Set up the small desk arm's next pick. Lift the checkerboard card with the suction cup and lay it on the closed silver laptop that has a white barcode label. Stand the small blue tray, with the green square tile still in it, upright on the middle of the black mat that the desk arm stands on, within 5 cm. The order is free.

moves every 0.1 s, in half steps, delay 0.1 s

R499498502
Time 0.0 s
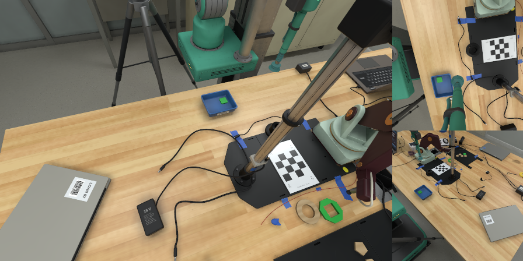C557 R559586357500600501531501405040e528497448

R500504496
R504514488
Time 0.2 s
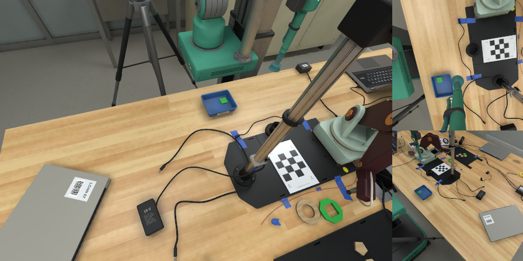C557 R559586357500600501531501405040e528497447

R508528477500498500500
R513540466
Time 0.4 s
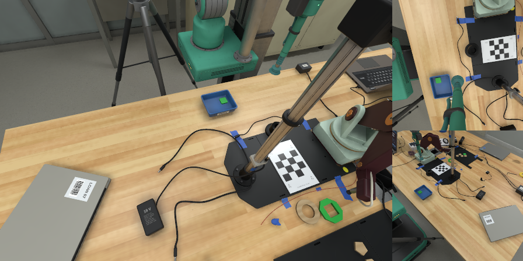C557 R560588355500600501531501405040e529497446

R517552455498496499500
R519564442498496499500
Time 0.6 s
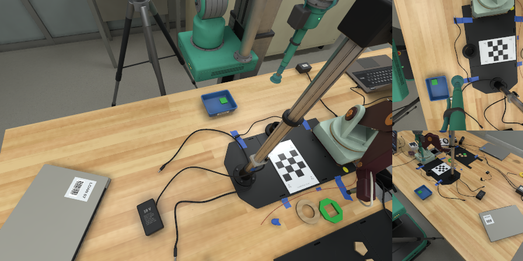C557 R562593350500600501532501405040e530499441

R520572436498496499500
R523576435498496499500
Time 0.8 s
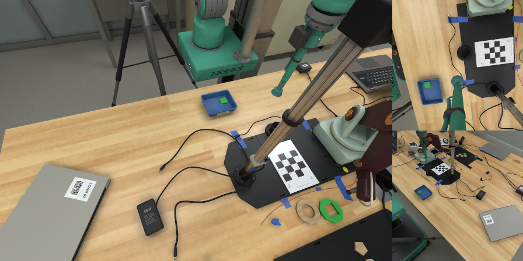C557 R564601344500600502534502406040e533502434

R523576435498496499500
R525576436498494499500
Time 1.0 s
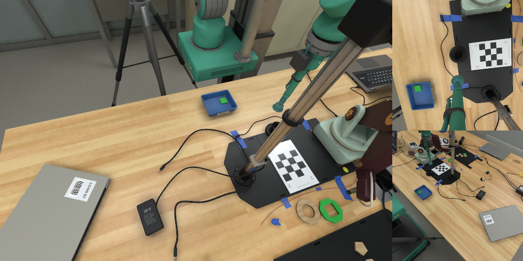C557 R567609336499600502535502406040e536506426

R524576438
R524578442496496498500
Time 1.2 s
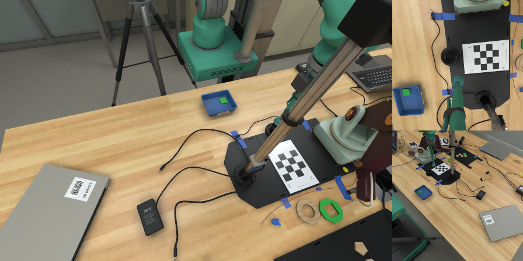C557 R570618329499600502537502407040e539512417

R518574453496496498500
R512566468
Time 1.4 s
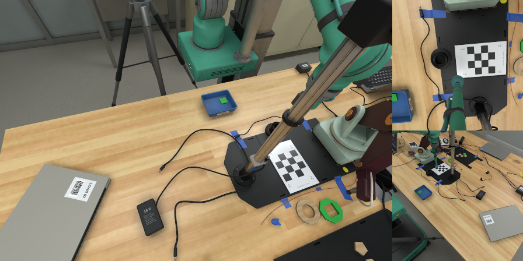C557 R573627323499600502538502408040e542518410

R507554483
R502542492
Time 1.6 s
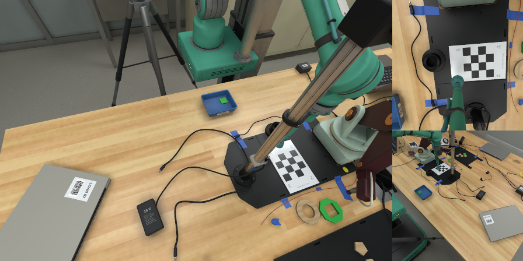C557 R574634320500600502539502408040e544523405

R501522498
R499508502
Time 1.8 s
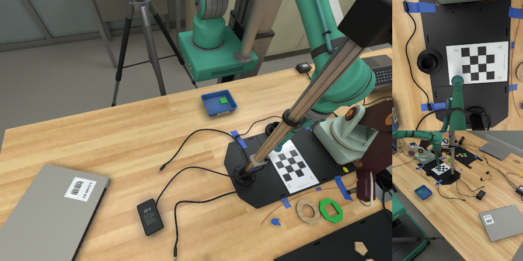C557 R574638319500600502539502408040e544525403

hold
hold
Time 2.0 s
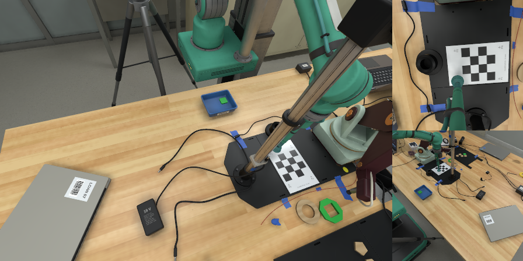C557 R574639319500600501539501408040e544525403

hold
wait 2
R498494504
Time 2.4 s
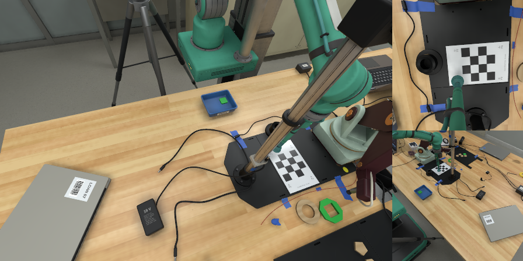C557 R574639319500600501539501408040e544525403

hold
hold
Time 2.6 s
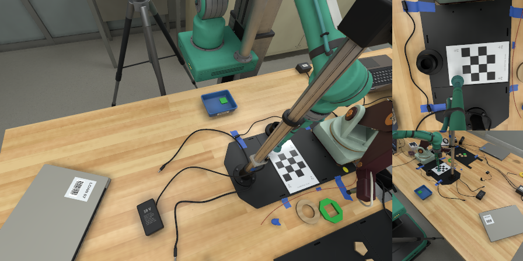C557 R574638319500600501539501408040e544525403

hold
R498510504500500500460
R497520505
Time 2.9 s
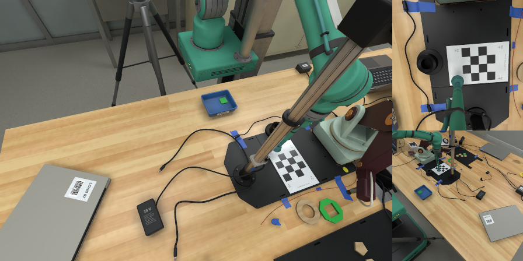C557 R574639319500600501539501408040e544525404

R498526504
R498524499
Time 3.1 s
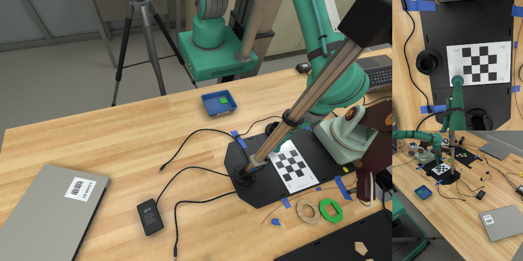C557 R574641320500600501539501408040e544525403

R497520501
R497512501
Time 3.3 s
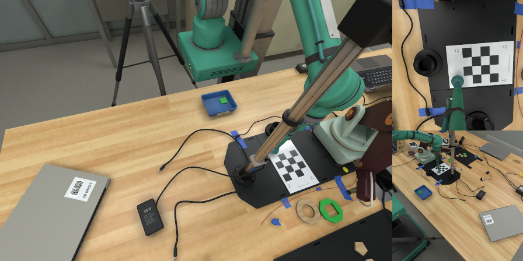C557 R574644320500600501539501408000e545527402

R497508501
R499506502
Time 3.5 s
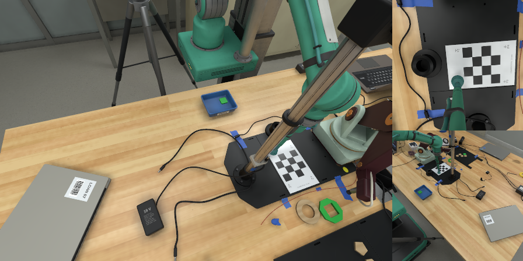C557 R574646320500600501539501408000e545527402

R499502502
hold
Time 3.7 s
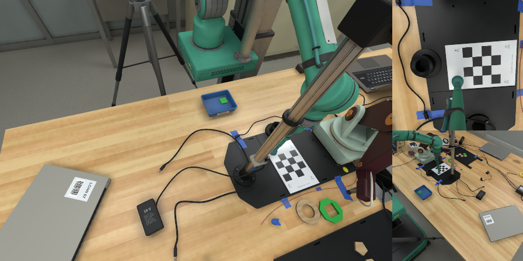C557 R574646320500600501539501408000e545528401

hold
R498490504
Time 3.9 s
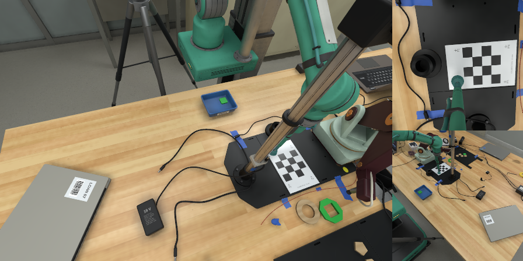C557 R574646320500600501539501408000e545528401

R496472507
R492450516500504500500
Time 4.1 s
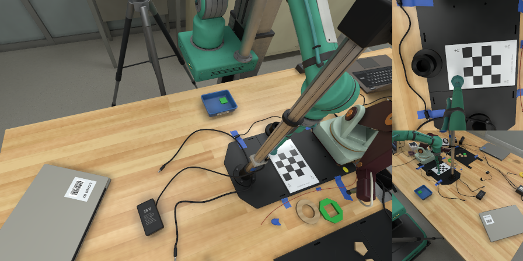C557 R574645320500600501539501408000e545527402

R484438530500506500500
R476434550500512500500
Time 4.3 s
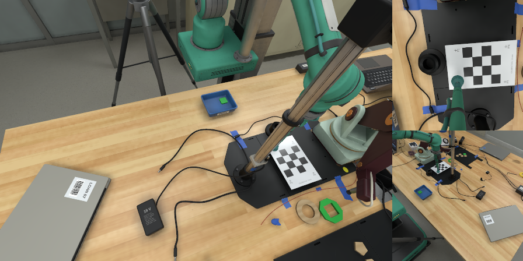C557 R573639322500600500537500407000e544524404

R465436570500518500500
R452446581502522501500
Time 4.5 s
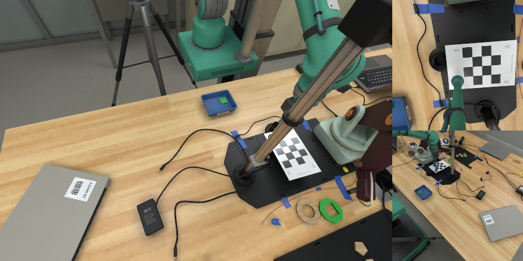C557 R570632328500600500532499405000e541518411

R442460585502526501500
R430476581502530501500
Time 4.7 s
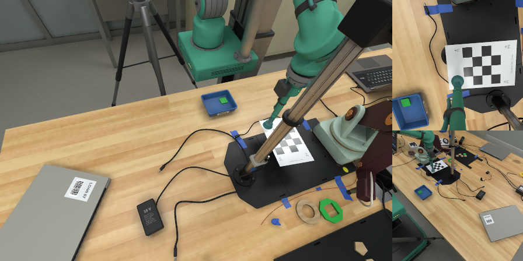C557 R564627338501600499524499403000e537511420

R423486572500532500500
R415498554500534500500
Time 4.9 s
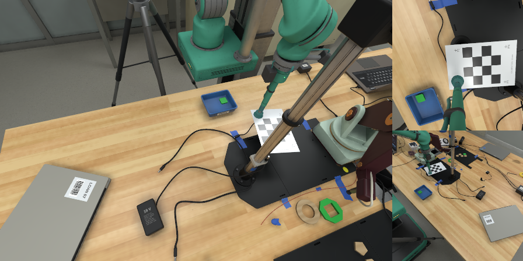C557 R556625346501600498512498401000e533506429

R410504538500536500500
R406510520501538503500
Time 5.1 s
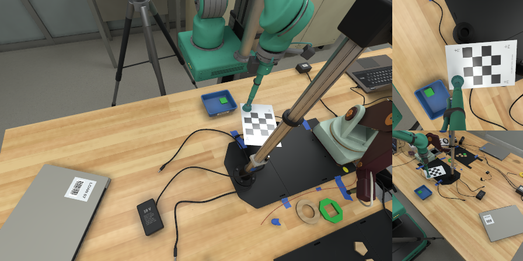C557 R547625352501600498499498400000e529503436

R406508507499538502500
R405508495497536501500
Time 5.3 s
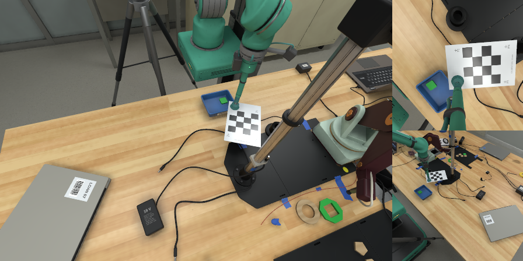C557 R536626353501600498485498401000e526502439

R404508485497536501500
R403508474497536501500
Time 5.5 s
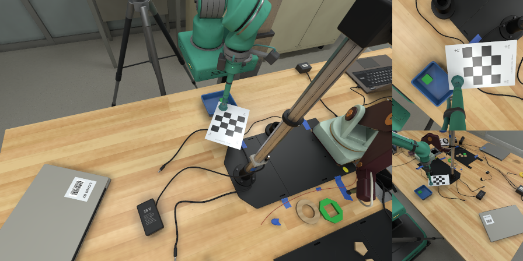C557 R526627353501600497471497404000e523502439

R404506467497536501500
R404504463497536501500
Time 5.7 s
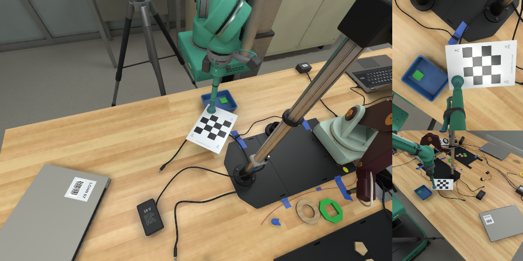C557 R516628349501600496458497409000e520503437

R405504457497536501500
R407502449497536501500
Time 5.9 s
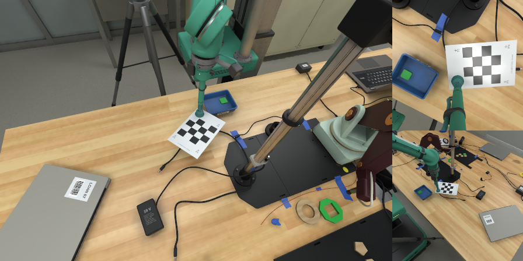C557 R505628345501600495446497416000e517504433

R407498444496536500500
R406496443496536500500
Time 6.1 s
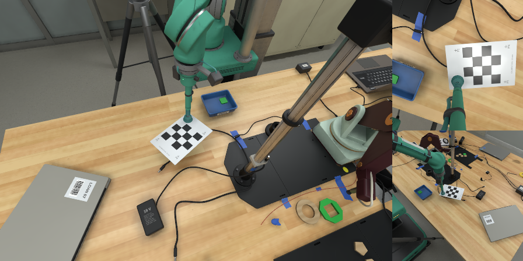C557 R495628339501600495435496424000e513507428

R406494443496536500500
R409496441496536500500
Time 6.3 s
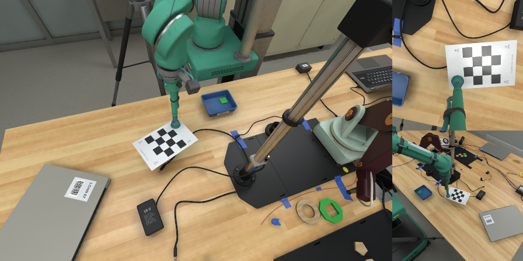C557 R485628333501600493425496434000e509509423

R410498439496536500500
R409496436496534500500
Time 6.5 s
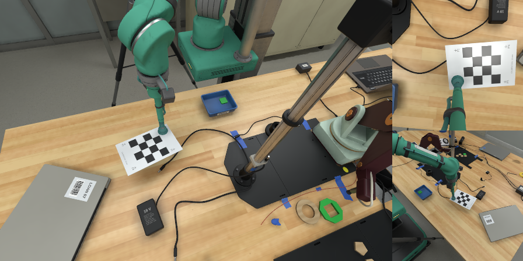C557 R475628327500600492417496445000e504513418

R408492433496534498500
R409496432496536498500
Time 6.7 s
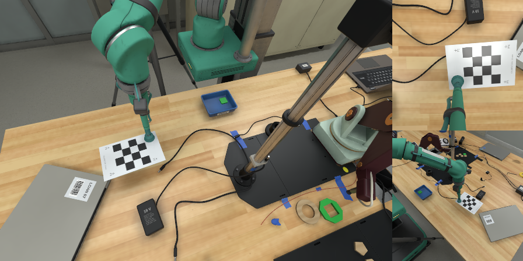C557 R466627320500600491410496456000e500517412

R410502434494536499500
R412504440494534499500
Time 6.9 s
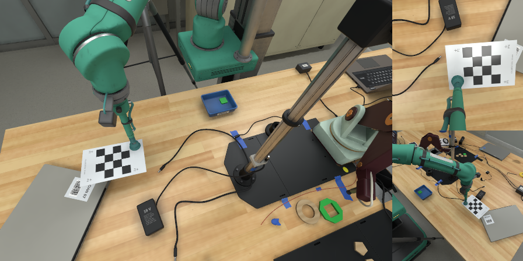C557 R456627312500600491405498469000e494524406

R417504443494534499500
R425512449496532500500
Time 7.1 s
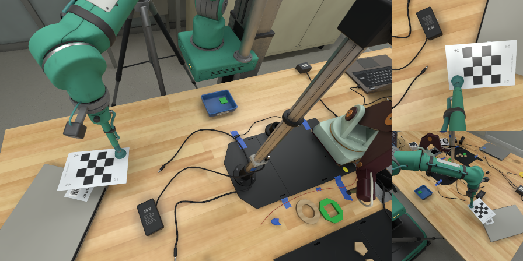C557 R446627306500599489402498482000e489531400

R434516454496528500500
R441520457496526500500
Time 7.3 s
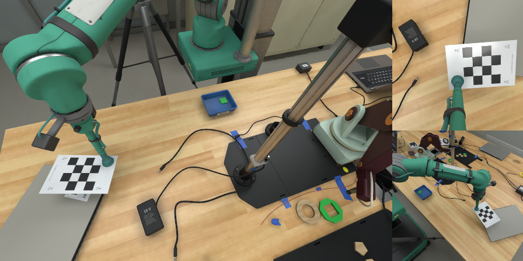C557 R439629301499599488400498493000e484539395

R452524463496522500500
R459528467496518500500
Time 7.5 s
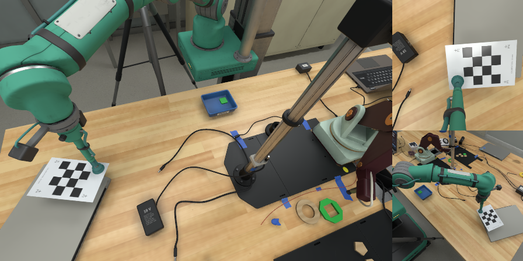C557 R433631296499599487400499503000e480548391

R470528475496512500500
R482528483498506499500
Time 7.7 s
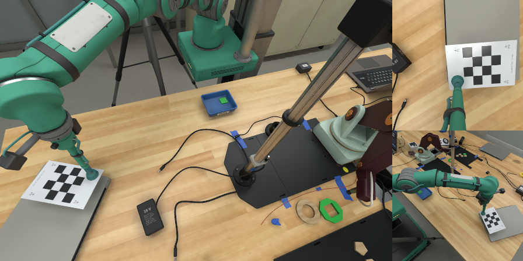C557 R429634293498599486400499509000e477556388

R491516491
R497508496500502500500
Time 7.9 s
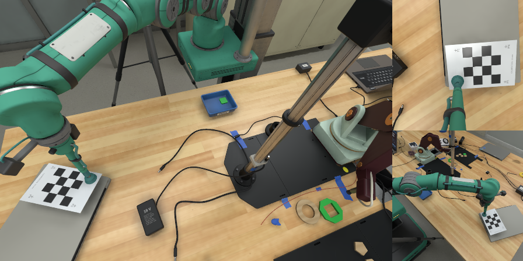C557 R428637292498599486401500511000e476561387

hold
hold
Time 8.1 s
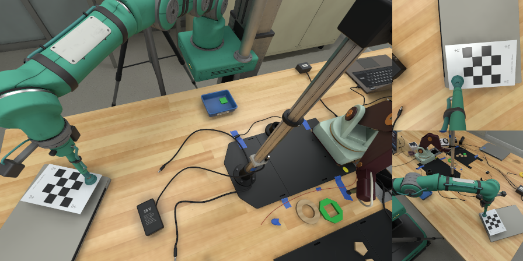C557 R428637291498599486401500511000e476562386

R498500499
hold
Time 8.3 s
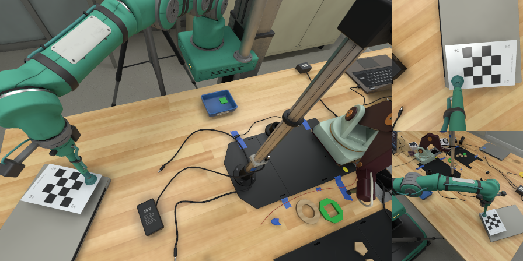C557 R428637291498599486401500511000e476562386

R498502499
R498504495
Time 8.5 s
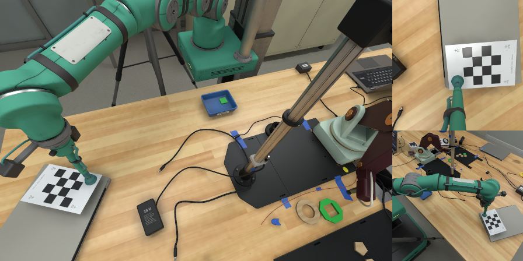C557 R428637291498599486401500511000e476562386

R500506491
R500508491499500502500
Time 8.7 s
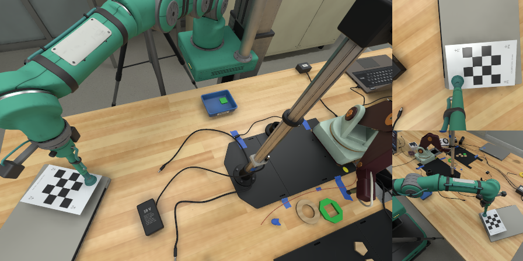C557 R428638291498599486401500511000e475563386

R499508493
R499508493
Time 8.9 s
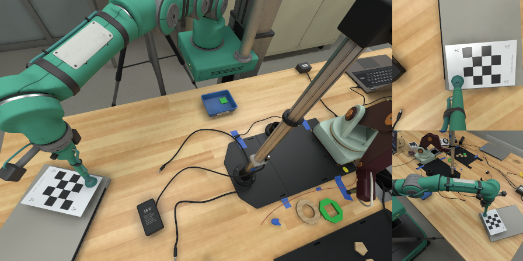C557 R428639290497599485401499511000e476565385

R498510492498500499500
R498510495
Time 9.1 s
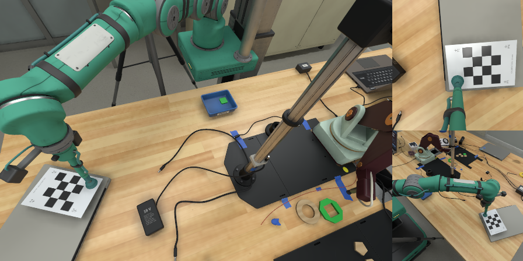C557 R428640289497599485401499511000e476566385

R497508496
R497510496
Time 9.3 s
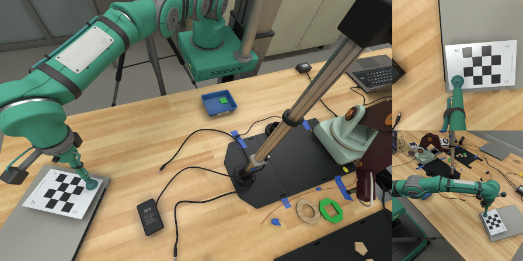C557 R428641288498599485401499511000e476567384

R499510497
R498508499
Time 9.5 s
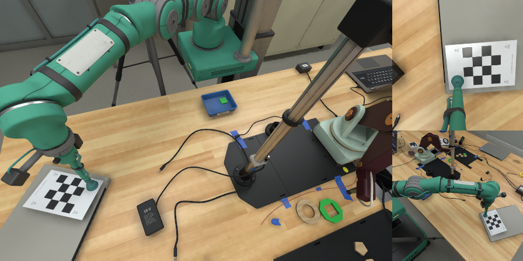C557 R428642288498599485401499511000e475568384

R497508501
R497510501
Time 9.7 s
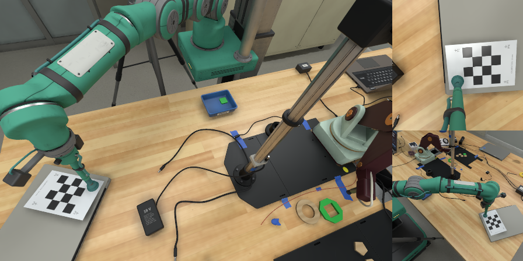C557 R428643288498599485401499511000e475568384

R498500499
hold
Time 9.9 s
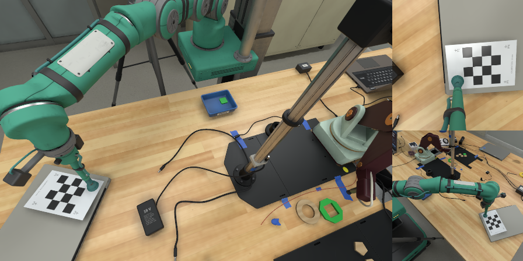C557 R428643288498599485401499511000e475568384

R498500499
hold
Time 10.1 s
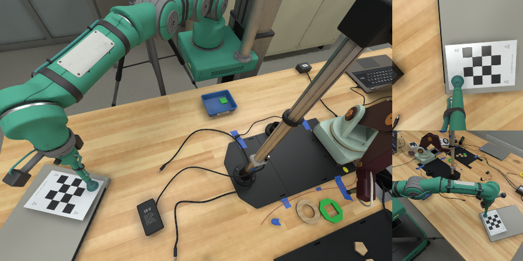C557 R428643288498599485401499511000e475568384

hold
hold
R498500499500500500530
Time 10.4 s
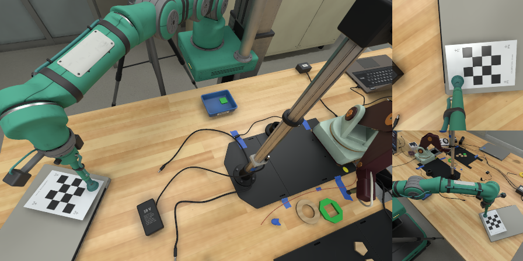C557 R428643288498599485401499511000e475568384

hold
hold
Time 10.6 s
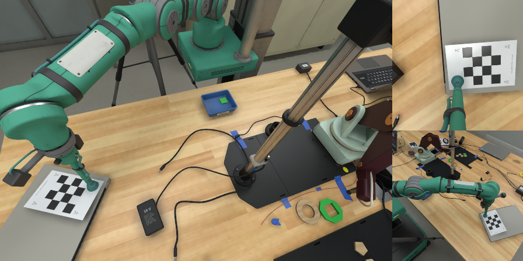C557 R428643288498599485401499511000e475568384

hold
hold
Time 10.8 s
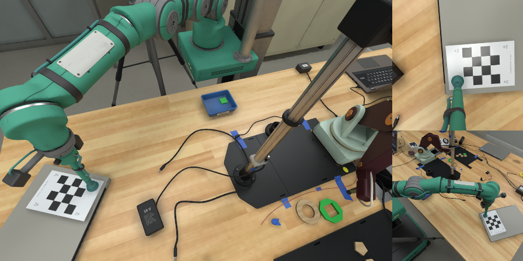C557 R428643288498599485401499511040e475568384

R500496504
R500496504
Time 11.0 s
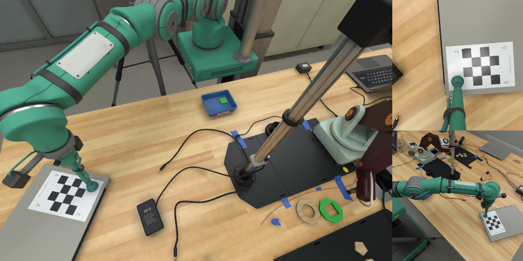C557 R428643288498599485401499511040e475568384

R501494503
R501488503
